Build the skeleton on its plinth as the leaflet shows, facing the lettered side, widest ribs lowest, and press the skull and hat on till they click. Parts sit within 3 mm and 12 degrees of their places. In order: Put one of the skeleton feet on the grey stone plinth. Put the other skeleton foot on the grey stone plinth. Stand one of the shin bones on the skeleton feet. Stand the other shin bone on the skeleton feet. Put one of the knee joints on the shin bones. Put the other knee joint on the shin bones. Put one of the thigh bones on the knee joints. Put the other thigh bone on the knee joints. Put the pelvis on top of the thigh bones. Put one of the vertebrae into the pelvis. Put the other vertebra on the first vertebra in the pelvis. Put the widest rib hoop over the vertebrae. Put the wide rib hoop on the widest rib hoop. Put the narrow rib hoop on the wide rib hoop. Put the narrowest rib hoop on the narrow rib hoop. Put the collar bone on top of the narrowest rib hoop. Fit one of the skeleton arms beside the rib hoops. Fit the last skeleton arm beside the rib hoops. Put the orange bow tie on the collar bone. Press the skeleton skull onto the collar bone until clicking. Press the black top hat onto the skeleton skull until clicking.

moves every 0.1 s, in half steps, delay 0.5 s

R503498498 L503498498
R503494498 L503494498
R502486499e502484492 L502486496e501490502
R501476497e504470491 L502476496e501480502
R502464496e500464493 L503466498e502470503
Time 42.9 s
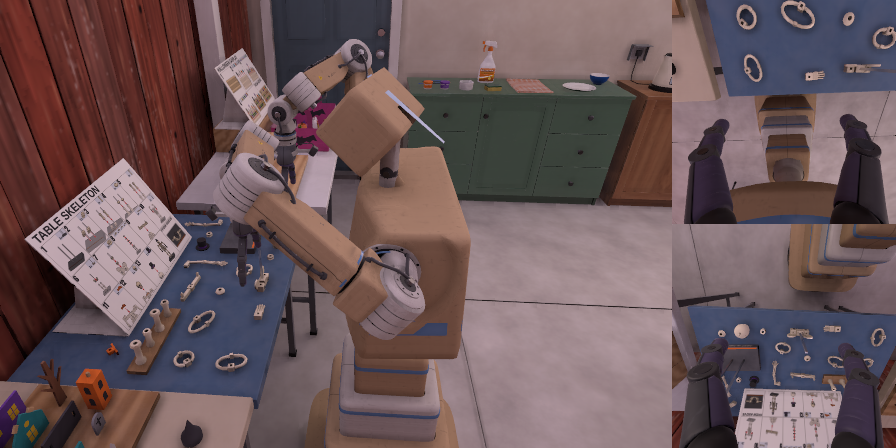C532 R466645529501600501493501400126t500426646i500574647e511563563 L449655460501600500507500600126t500575646i500426647e466581408

R503456498e499462498 L502458499e505462504
R503448498e501458497 L502450499e508456505
R501448497e500458496 L503448498e508456505
R501452497e498460497 L502452496e507458503
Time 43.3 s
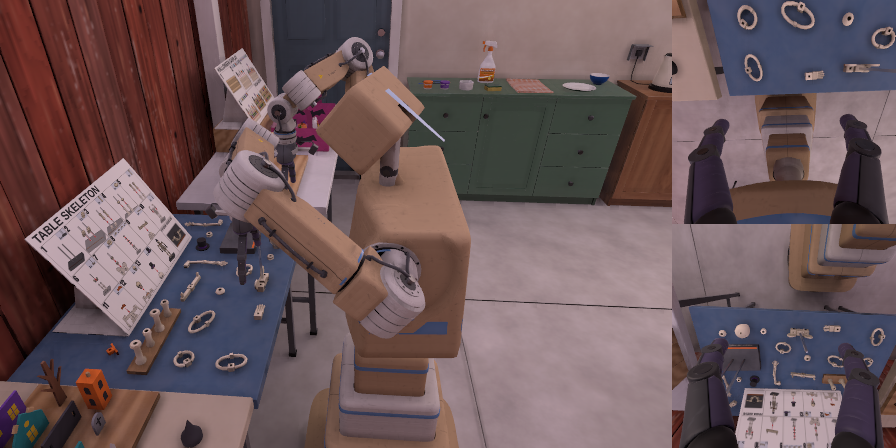C532 R466643529501600501493501400126t500426646i500574647e512562562 L449653460501600499507501600126t500575646i500426647e466580408

R503460498e496462500 L502460496e504462502
R503460498e496462500 L501460497e502462503
R501456497e496460498 L502458499e502460503
R501454497e496458498 L503456498e504458502
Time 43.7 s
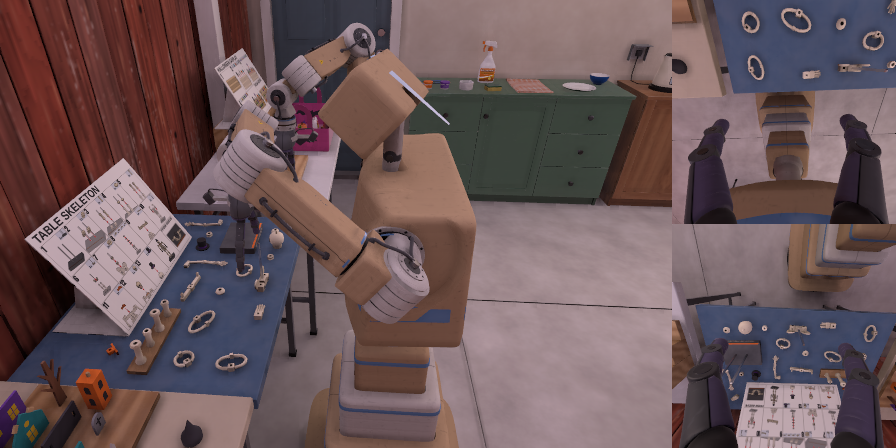C532 R466633529501600500493500400126t500426646i500574647e513553561 L449643460501600500507500600126t500575646i500426647e467572409

R503454498e497460499 L502456496e504460502
R503458498e496462500 L502458496e501462502
R502458496e494462499 L503458498e501462502
R502456496e496460498 L503456498e502460503
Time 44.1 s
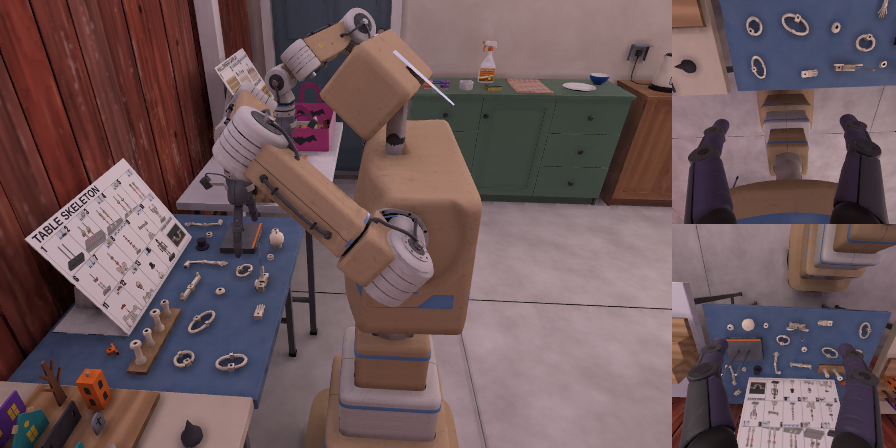C532 R466624529501600500493501400126t500426646i500574647e513544561 L449634460501600499507500600126t500575646i500426647e468563409

R503458498e497460499 L502458496e502462503
R502460499e496462500 L502460496e501462502
R501456497e496460498 L502456496e502460503
R502454496e496460498 L503456498e502460503
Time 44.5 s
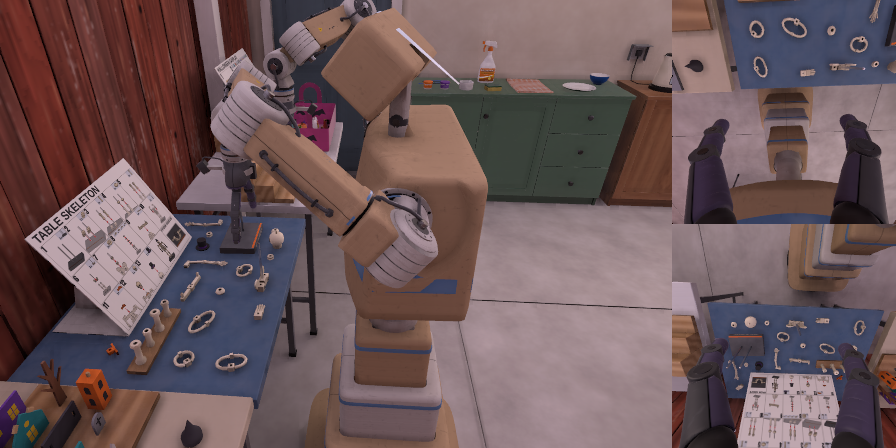C532 R466615529501600500493501400126t500426646i500574647e513535561 L449625460501600500507500600126t500575646i500426647e469553409

R503458498e496462500 L503460498e502462503
R503456498e496460500 L502458496e502460503
R502458496e496460498 L502456496e502460503
R502458496e496460498 L502458496e502460503
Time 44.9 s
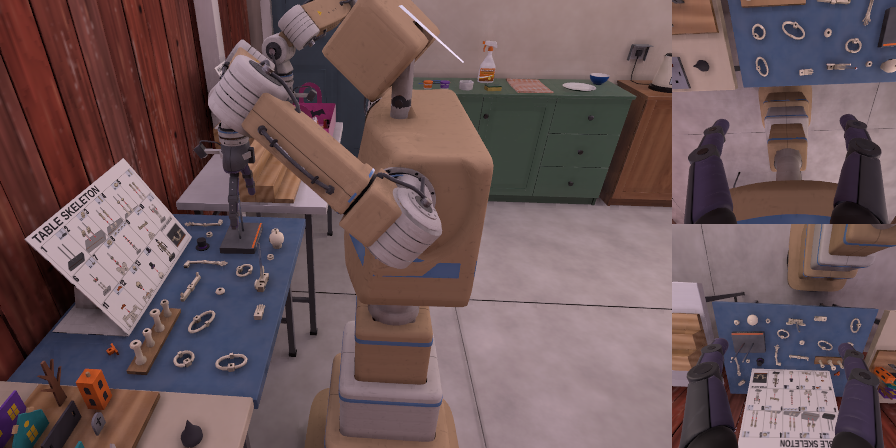C532 R466606529501600500493500400126t500426646i500574647e513527561 L449616460501600499507500600126t500575646i500426647e469544409

R503464498e494464501 L503466498e498466501
R503472498e490468504 L503474498e494472501
R501484497e491482501 L502484499e497484502
R501494497
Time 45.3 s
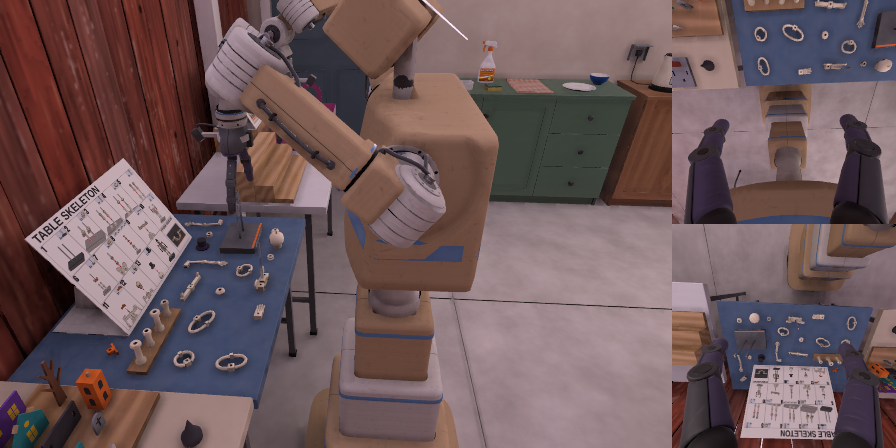C532 R466597529501600500493501400126t500426646i500574647e513518561 L449607460501600499507501600126t500575646i500426647e470535409

hold
hold
hold
hold
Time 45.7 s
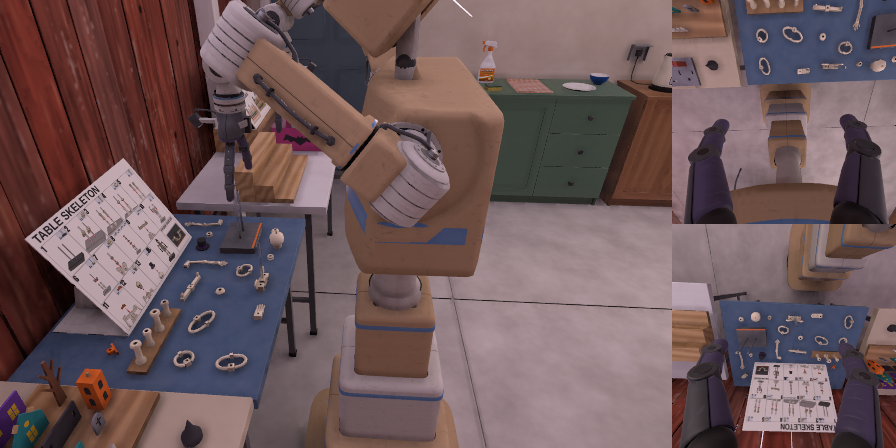C532 R466591529501600501493501400126t500426646i500574647e512509561 L449600460501600499507501600126t500575646i500426647e469527409

hold
R501502506497504499500 L502498496
R501516521496510498500
R501532539492518495500
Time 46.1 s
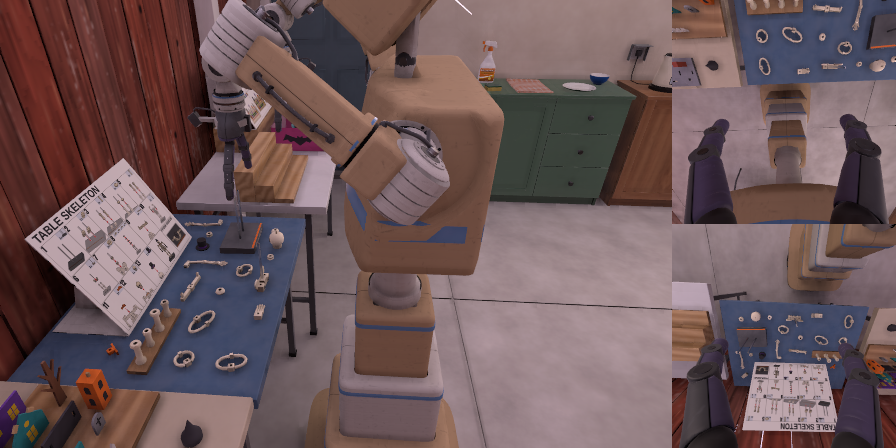C532 R466591529501600501493501400126t500426646i500574647e512509561 L449600460501600499507501600126t500575646i500426647e469527409

R506550555487526491500
R517570569485532488500
R533594579485538483500
R555612577485542476500e510594576
R584630570486544471500
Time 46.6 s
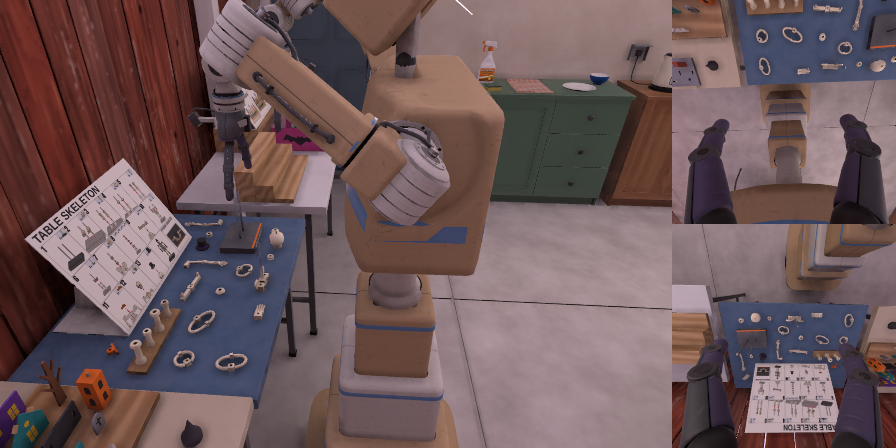C532 R466592531502600499489499401126t500426646i500574647e512510564 L449600460501600499507500600126t500575646i500426647e469527409

R614644558488544465500
R648648537487542461500
R674642511487538456500
R687622482487530454500
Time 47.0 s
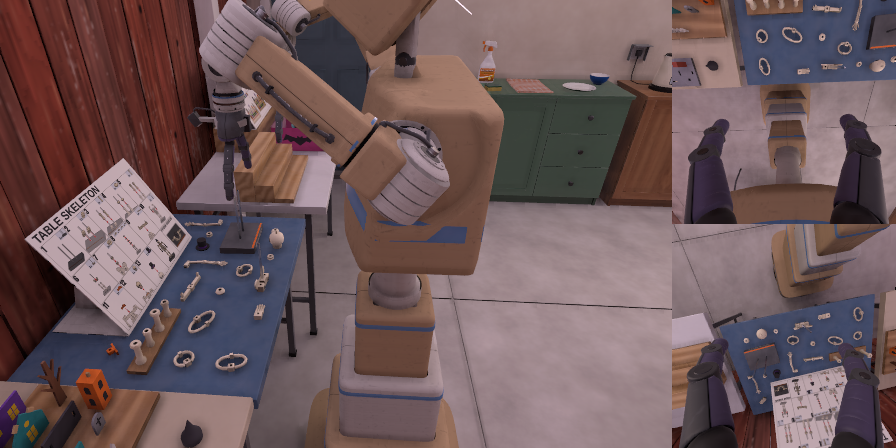C532 R469609546510599486466490407126t500426646i500574647e512523578 L449600460501600500507500600126t500575646i500426647e469527409

R699602456486526452500e568608511
R694574437486520455500e575602500
R683548426486516459500e570582492
R660524424487510464500
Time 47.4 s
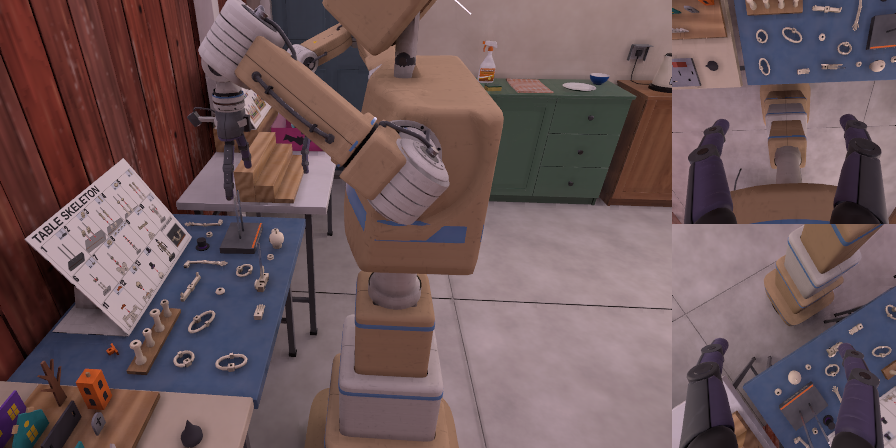C532 R494640558528591468435494425126t500426646i500574647e521549593 L449600460501600500507500600126t500575646i500426647e469527409

R631508427488506470500
R598500441488504477500
R560494460493502485500
R529494479497502492500
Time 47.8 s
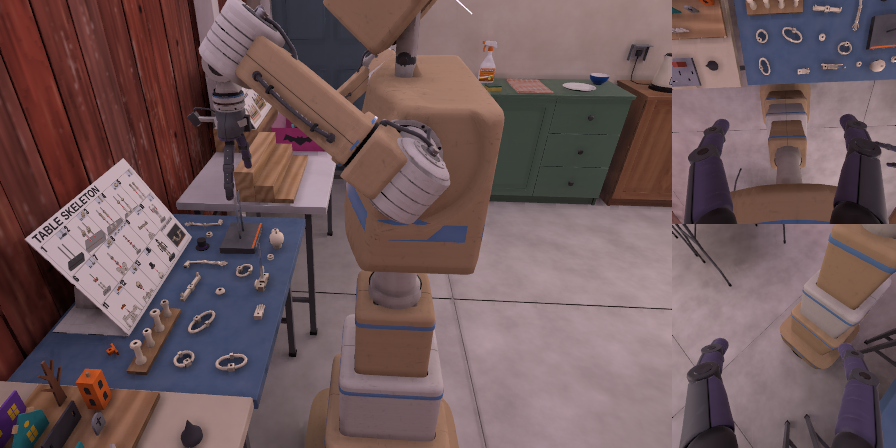C532 R536663550549572450421511439126t500426646i500574647e537573596 L449600460501600500507500600126t500575646i500426647e469527409

hold
hold
hold
hold
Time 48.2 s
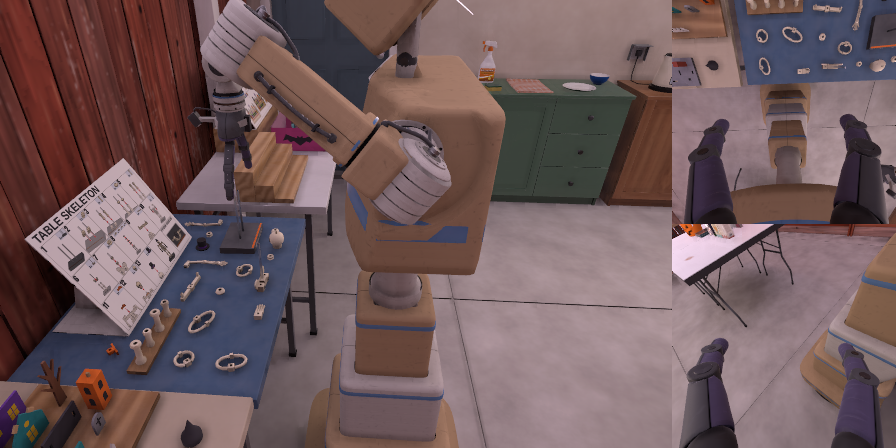C532 R565667535560553440422524442126t500426646i500574647e549586593 L449600460501600499507500600126t500575646i500426647e469527409

hold
hold
R502496496
hold
R503496498
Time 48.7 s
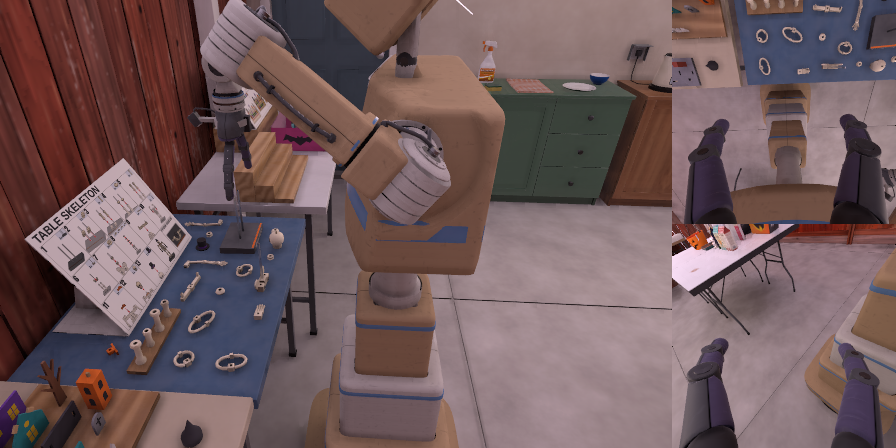C532 R569666532562550439422526443126t500426646i500574647e551587592 L449600460501600499507501600126t500575646i500426647e469527409

hold
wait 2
L504498502503500501500
L502500518511500498500
L500502538518498496500e493508497
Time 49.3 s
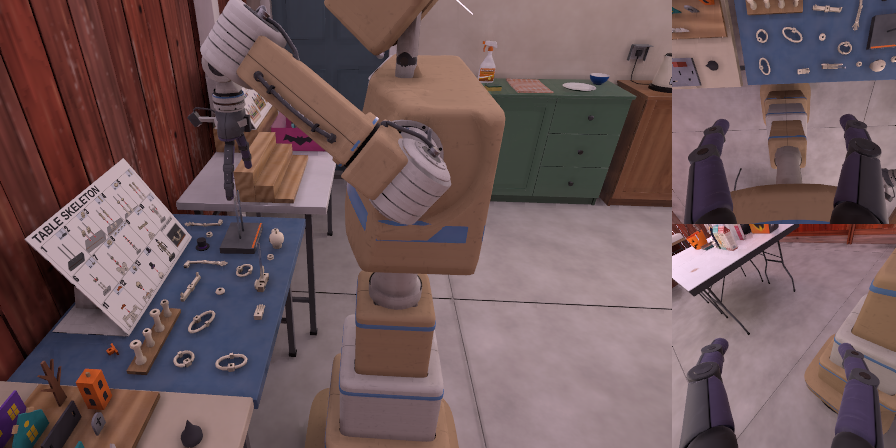C532 R569666532561550439422526443126t500426646i500574647e551587592 L449600460501600499507501600126t500575646i500426647e469527409

L498500560529496494500e491508494
L499494581540496489500e485514488
L499484597550494485500e479522482
L499466607558492483500e476526477
L500448609563492480500e474530474
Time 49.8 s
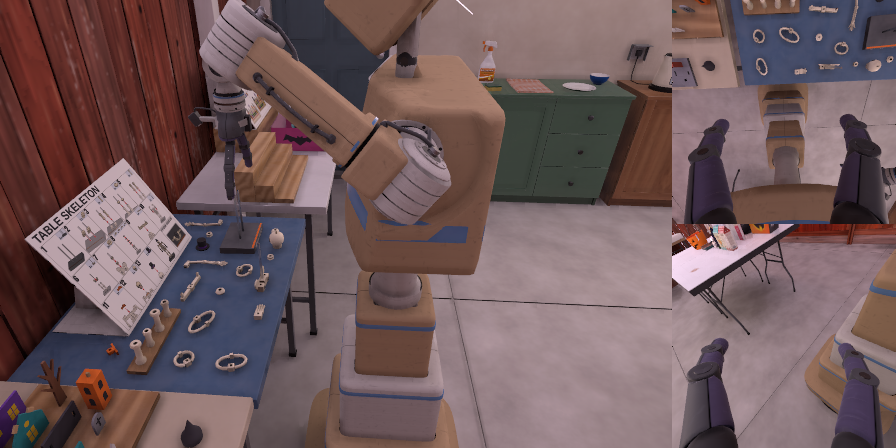C532 R569666532561550439422526443126t500426646i500574647e551587592 L449600462501600503507497600126t500575646i500426647e469527408

L501426603567492475500e473532472
L500406594569492471500e472536470
L496392573568492469500e474538469
L494384551568494469500e475540471
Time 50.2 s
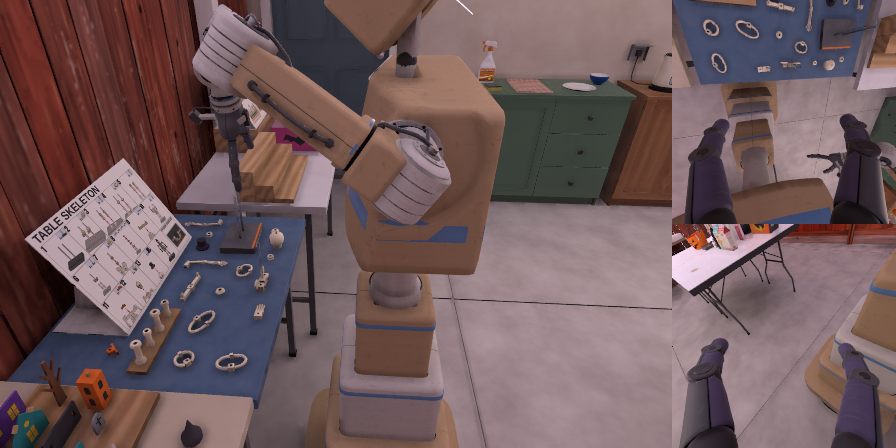C532 R569666532561550439422526443126t500426646i500574647e551587592 L448599480509595530502470595126t500575646i500426647e466530406

L493380530564496470500e478542472
L491390508556500472500e482540476
L490400492551502475500e486534481
L492418484542502481500e489530483
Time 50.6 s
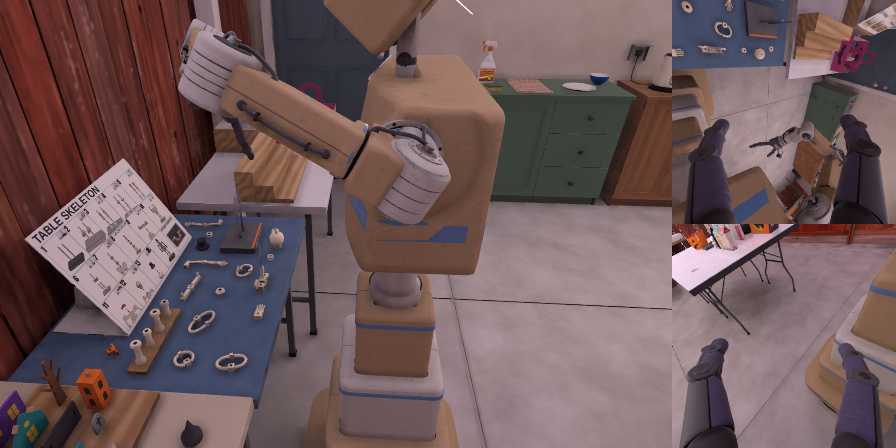C532 R569666532561550439422526443126t500426646i500574647e551587592 L448584504521569569488432572126t500574646i500426647e461536401

L494434480533502484500e491526489
L498454482521502489500e492520495
L501476490511502495500e496516500
Le499508506
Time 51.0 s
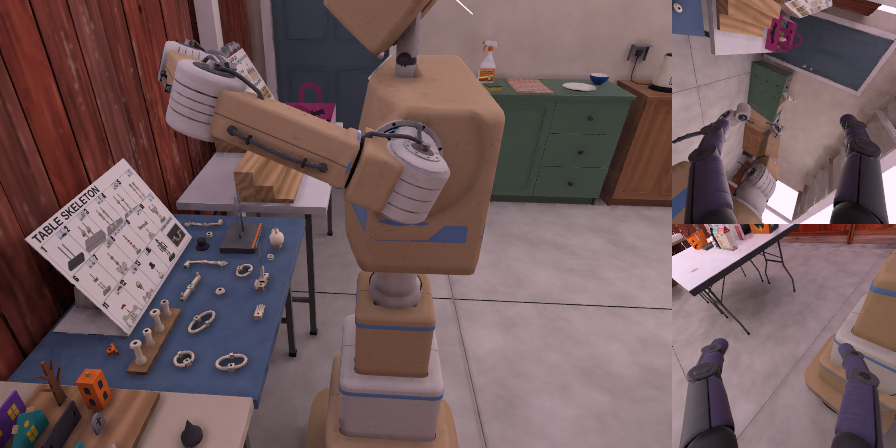C532 R569666532561550439422526443126t500426646i500574647e551587592 L446559512529527592469412536126t500574646i500426647e457543395

L502498496502500499500
hold
hold
hold
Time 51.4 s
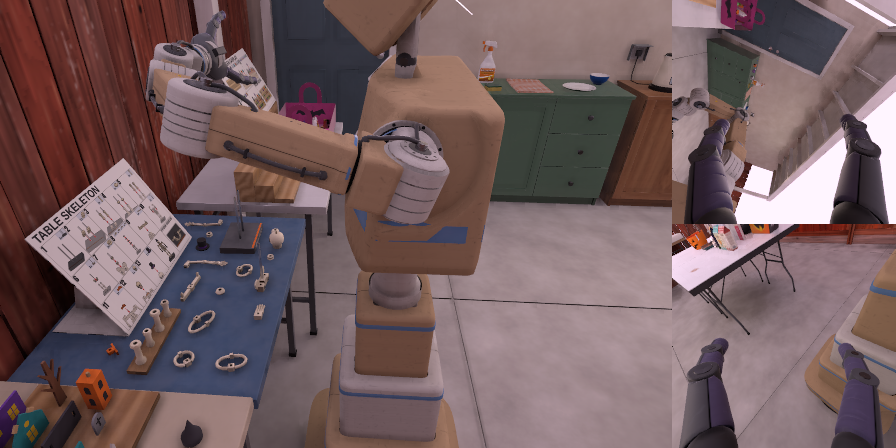C532 R569666532561550439422526443126t500426646i500574647e551587592 L444544509532502595459410515126t500574646i500426647e455547392

hold
L507496496
L506494494
hold
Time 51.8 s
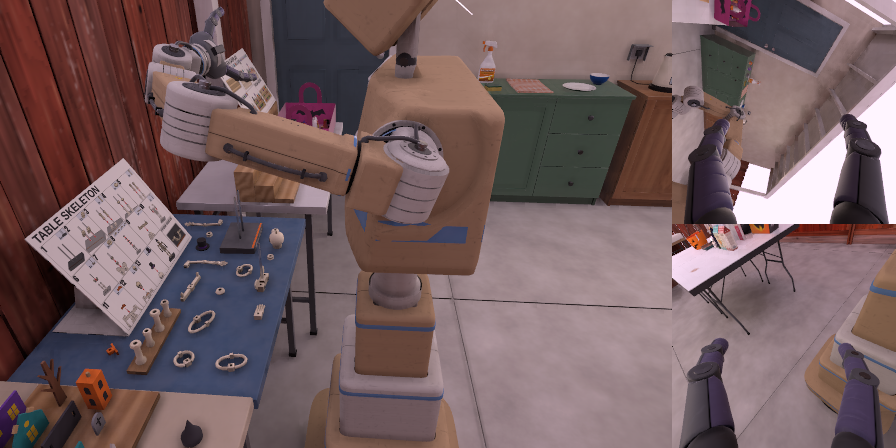C532 R569666532561550439422526443126t500426646i500574647e551586592 L444543509532500595459410514126t500574646i500426647e455548392

L504496495
hold
hold
L499496498502498499500
L473490498507490493500e500506507
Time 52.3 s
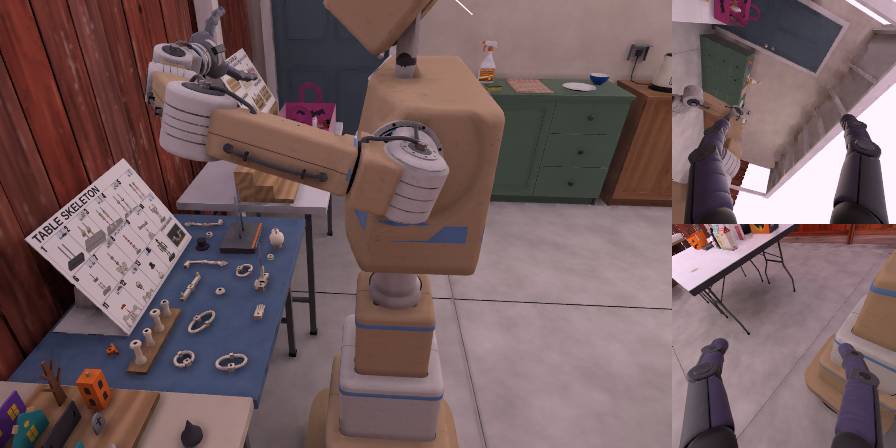C532 R569666532561550439422526443126t500426646i500574647e551586592 L444543508532500595459410514126t500574646i500426647e455547391

L433476495518478487500e499510510
L395460483527466479500e496516509
L375448462540460473500e497522507
L385440440547466473500e497522511
L413438429546476479500e496520509
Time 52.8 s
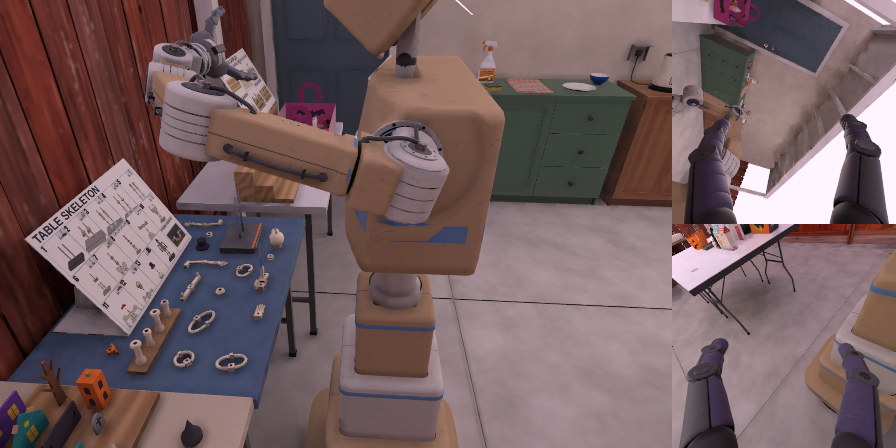C532 R569666532561550439422526443126t500426646i500574647e551587592 L444543508532499595458410513126t500574646i500426647e455547391

L445448435540486485500e498520508
L476470458525492491500e497514507
L496486482
L503494493504500500500
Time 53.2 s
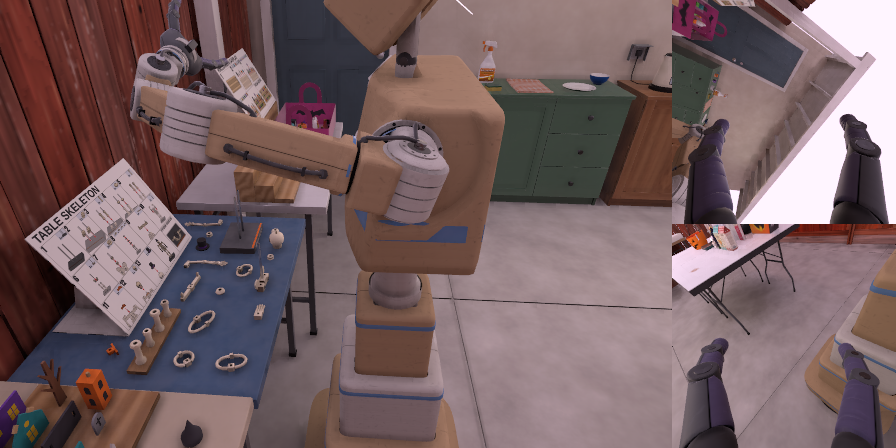C532 R569666532561550439422526443126t500426646i500574647e551587592 L422535505508478597445418485126t500574646i500426647e454550392

hold
hold
hold
L497496495501498497500
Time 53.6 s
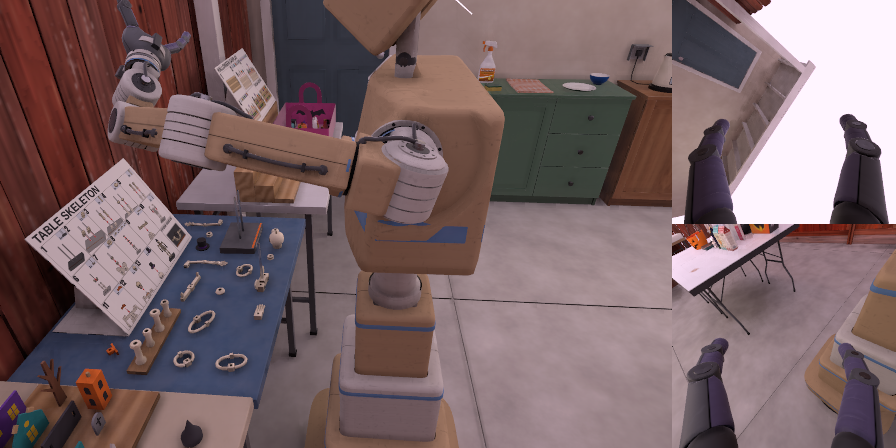C532 R569666532562550439422526443126t500426646i500574647e551586592 L408525492493453588440432459126t500574646i500426647e454553393

L483498492503496486500
L465498486505494474500e500496500
L447500479508492460500e502490499
L428502467513488449500e501490494
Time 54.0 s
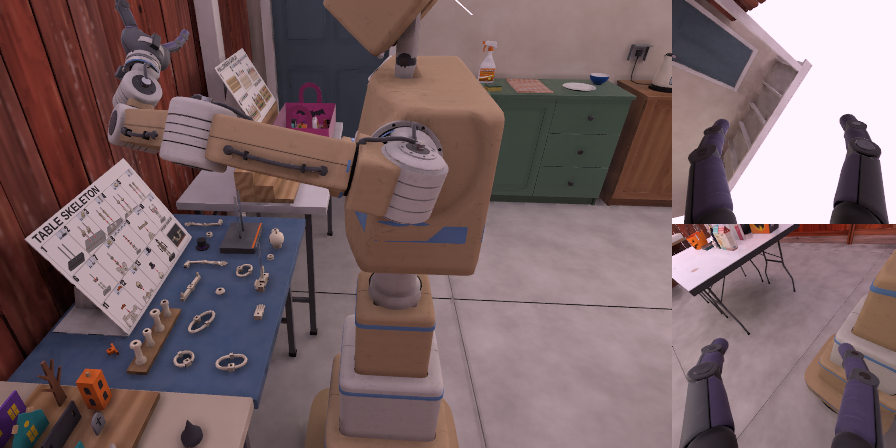C532 R569666532562550439422526443126t500426646i500574647e551586592 L408524492492451587439433457126t500574646i500426647e454553393

L412508454520482441500e500490488
L401508437529478437500e501488487
L394512418539474433500e501486487
L397512395548470437500e502484485
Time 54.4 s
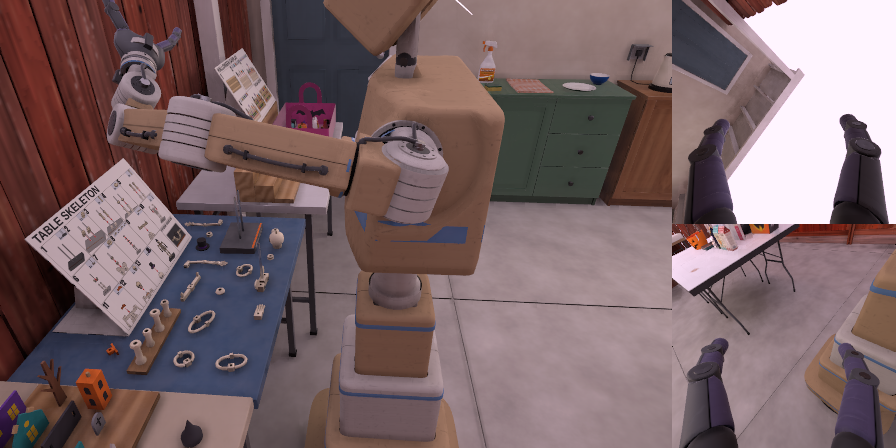C532 R569666532562550439422526443126t500426646i500574647e551586592 L400525489480451585430447453126t500574646i500426647e454552392

L403512372559466444500e506480482
L417510352567464456500e505480485
L434504334574462468500e506480482
L457496322578462482500e506480482
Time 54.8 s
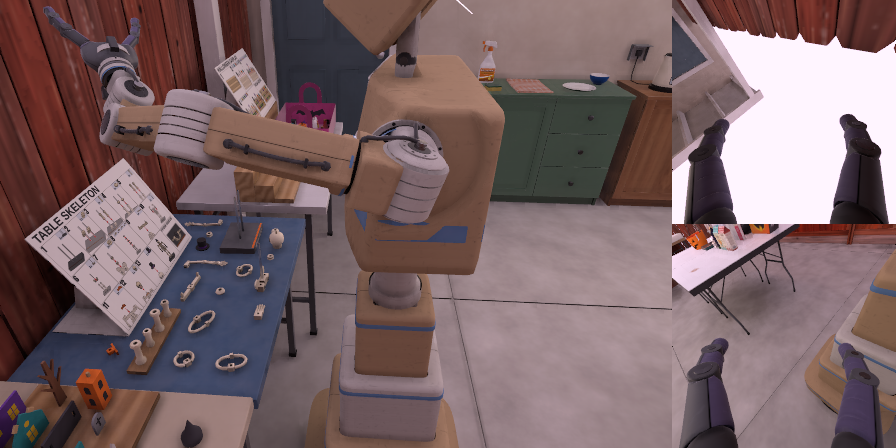C532 R569666532562550439422526443126t500426646i500574647e551587592 L380527479450452572423488438126t500574646i500426647e454550390

L485490318577462499500e506482482
L512482323573464515500e507482484
L534476340566470530500e506488487
L550470358558474539500e504492488
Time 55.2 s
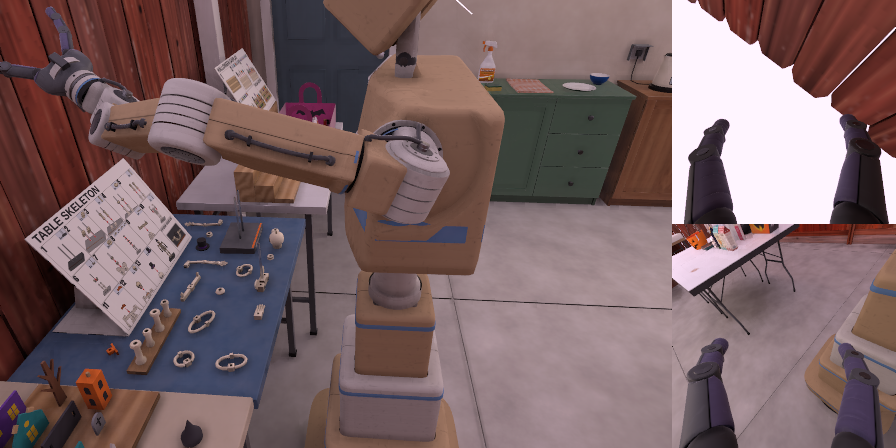C532 R569666532562550439422526443126t500426646i500574647e551587592 L359531449419452534445545430126t500574646i500426647e455546385

L562470376547478546500e503494489
L567470399536484546500e503496489
L565474419526488542500
L559476440520492539500
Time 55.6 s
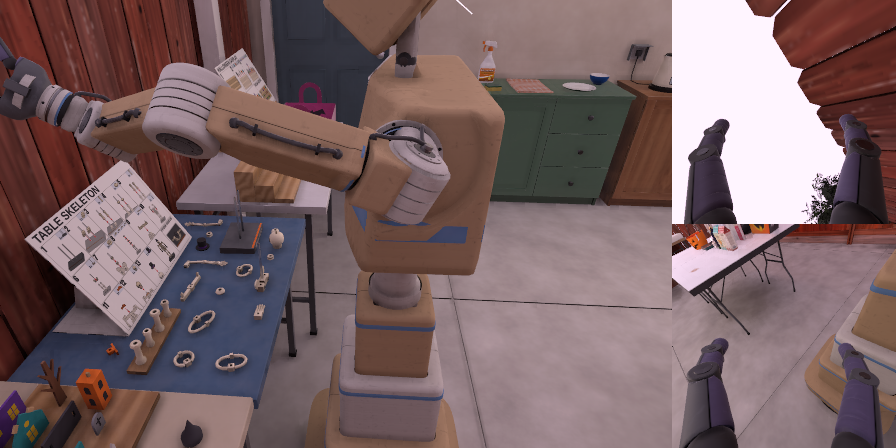C532 R569666532562550439422526443126t500426646i500574647e551587592 L357528410418444484456577454126t500574646i500426647e457541380

L550482455513494532500
L534488472507496522500
L519492486503498512500
hold
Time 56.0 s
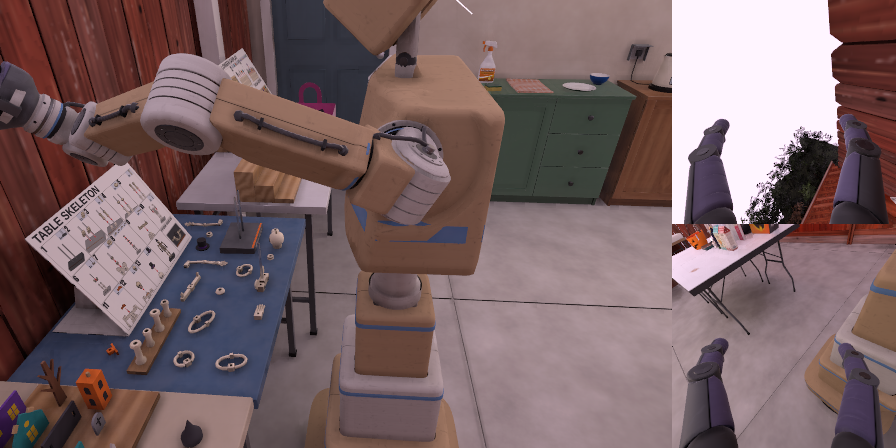C532 R569666532561550439422526443126t500426646i500574647e551587592 L372522383445430454434570473126t500574646i500426647e459538376

L504498495
L504498495
hold
L503500493502498499500
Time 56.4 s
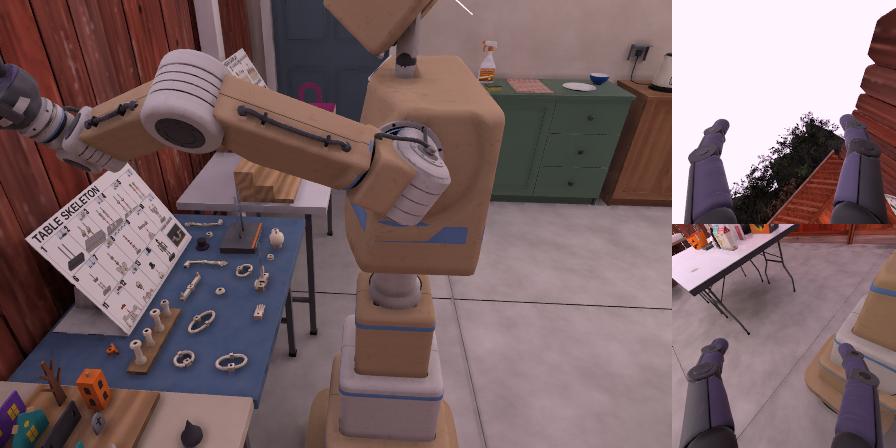C532 R569666532562550439422526443126t500426646i500574647e551586592 L379519377458425448424559475126t500574646i500426647e459537375

L500506488503496493500
L496514482507492484500
L494522475510488475500
L493528469513486468500
L493530467514488463500
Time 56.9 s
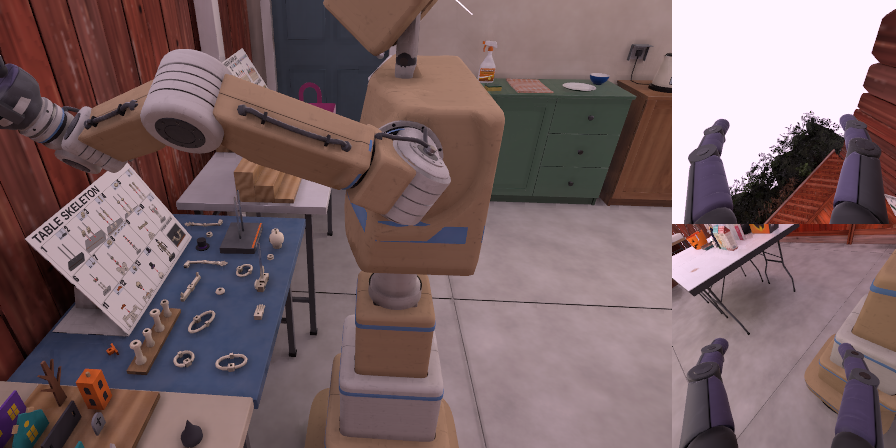C532 R569666532561550439422526443126t500426646i500574647e551586592 L380519377459425448423559475126t500574646i500426647e459537375

L498524466517490459500
L502516466515490460500
L507510465514494463500
L512504462514496465500
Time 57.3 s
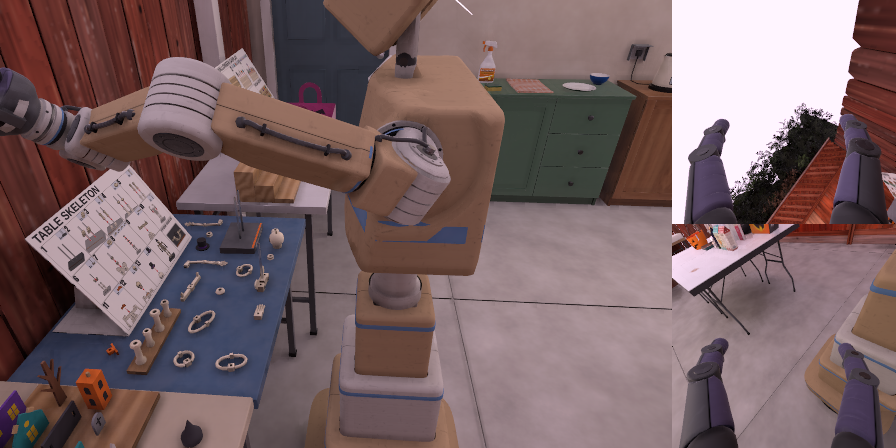C532 R569666532561550439422526443126t500426646i500574647e551586592 L378525372452437439438574474126t500574646i500426647e459539369

L516496457513498468500
L517492452511500472500
L521488447511500476500
L525488442511500479500
